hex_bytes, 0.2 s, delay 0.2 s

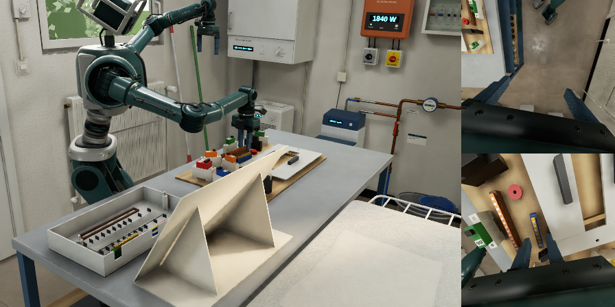R 75 548 1626, 0 100 0, 74 0 -67, 29. L -102 232 2094, 0 100 0, -70 0 72, 110. Base. Camera 624, 1 34 94, 100 -4 0

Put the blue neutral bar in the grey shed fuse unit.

8007FF8E5800800800C56800800800800800800000800800800
